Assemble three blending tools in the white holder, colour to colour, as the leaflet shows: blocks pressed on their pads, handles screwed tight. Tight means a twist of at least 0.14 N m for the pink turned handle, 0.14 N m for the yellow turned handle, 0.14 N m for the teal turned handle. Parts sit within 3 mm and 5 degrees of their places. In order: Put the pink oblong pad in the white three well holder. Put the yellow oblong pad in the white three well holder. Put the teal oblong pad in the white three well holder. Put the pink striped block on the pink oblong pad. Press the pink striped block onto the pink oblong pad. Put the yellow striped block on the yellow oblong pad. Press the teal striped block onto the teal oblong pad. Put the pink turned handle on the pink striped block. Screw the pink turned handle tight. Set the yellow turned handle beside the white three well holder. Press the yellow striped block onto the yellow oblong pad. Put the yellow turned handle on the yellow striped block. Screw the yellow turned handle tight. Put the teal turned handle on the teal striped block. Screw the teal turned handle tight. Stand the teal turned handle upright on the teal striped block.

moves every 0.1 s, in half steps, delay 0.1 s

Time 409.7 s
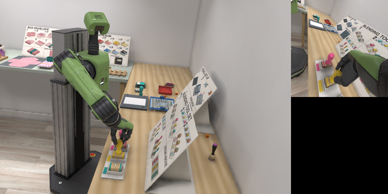C522 R489640470494599509572498570021t516527624i525563626m507564625r489543556e430570494

R497502500499492499500t500496500i500504500m500504500
R499498501496482496500t499489500i500513499m500512500r500498504
R500496503493474496500t499492500i499511499m500510500r500499505
R500496503493468496500m500506500r500499505
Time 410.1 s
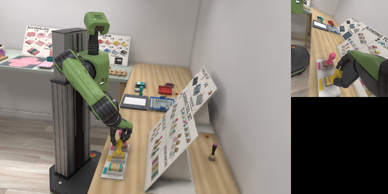C522 R488640470496600507565498576037t515520624i524571626m507573625r489542558e431570494

R500496503492466494500t500499500i499502500r501499506
R499496501494464494500
R499498501496464496500r500499504
R497502500496464499500
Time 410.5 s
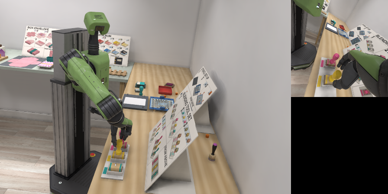C522 R488640470499600501541500591043t515517624i523576625m507576625r490540565e437569496

R499502499497466500500r500500501
R500502500499468501500
R501502501500474500500
R501502501500478500500
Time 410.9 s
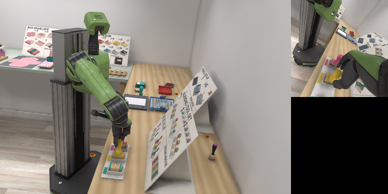C522 R488640470499600499521501598043t515517624i523576625m507576625r490540566e442571496

R501502501500482500500
R501500501500486500500
R501500501
hold
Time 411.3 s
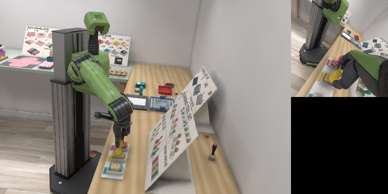C522 R488640470499600500510500600043t515517624i523576625m507576625r490540566e447572497

R499500501500500500500
Rt500504500i500496500m500495500
Rt500505500i500495500
Rt500505500m500495500
Rt500504500i500495500m500495500
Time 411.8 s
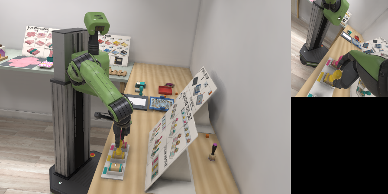C522 R488640470499600500510500600037t515520624i523573625m507572625r490540566e447572497

Rt500504500i500496500m500495500
Rt500504500i500495500m500495500
Rt500504500i500495500m500494500
Rt500504500i500495500m500494500
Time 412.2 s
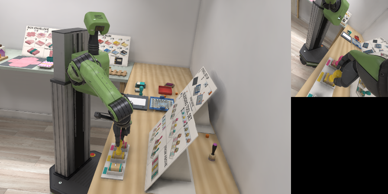C522 R488640470499600500510500600027t515525624i523568625m507566626r490540566e447572497

Rt500505500i500495500m500499500
Rt499500500i500495500
Ri500497500
Rt501513497i499495498m499491497r500500499
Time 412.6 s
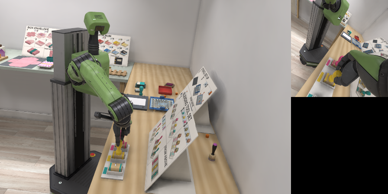C522 R488640470499600500510500600023t515526625i524562626m507565626r490540566e447572497

Rt502525492i499491496m499487495r500500497
Rt503525492
Rt502524492i499490497r500500497
R500504500m499488495r500500497
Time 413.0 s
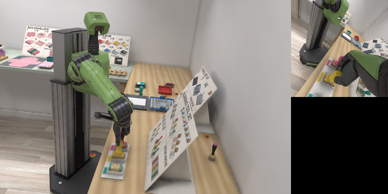C522 R488640470499600500510500600018t515528624i524561625m506563625r490541563e447572497

R500506500t502522493
R500508500t502524492m500487495r500500497
R501510499t503527490i497489496m500485494r500501497
R501510499t503530488i497487495m500484493
Rt503531488r500501497
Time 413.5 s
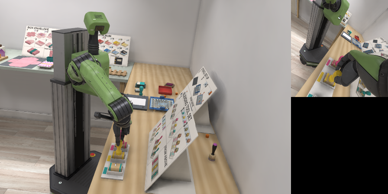C522 R488640470500600500510500600018t515529624i524561625m506563626r490541559e447572497

hold
Rm499483492r500501498
hold
R501510499500504500500
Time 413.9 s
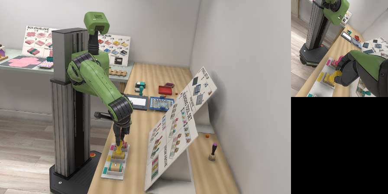C522 R488640470500600499510501600018t515529624i524561625m506563625r490542556e447572497

R501510499500506500500
R501510499499512499500
R501510499499516499500
R500510500500518500500
